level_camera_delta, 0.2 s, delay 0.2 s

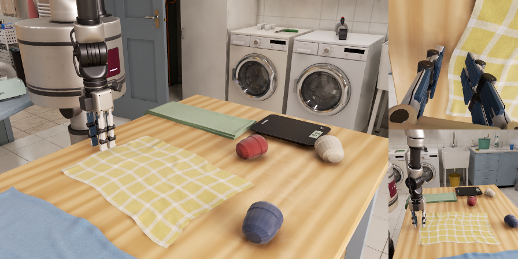R -273 437 931, 0 100 0, 72 0 -69, 36. Camera 1334, 0 40 92, 100 1 0

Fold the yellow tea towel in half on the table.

R499505500
